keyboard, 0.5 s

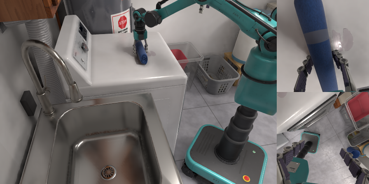R 435 433 1350, 0 100 0, 57 0 82, 116. L 3 650 1173, 1 100 -1, 99 0 16, 54. Camera 1631, -1 65 76, 100 2 0

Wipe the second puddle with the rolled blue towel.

L> d1 r1 w15 x8
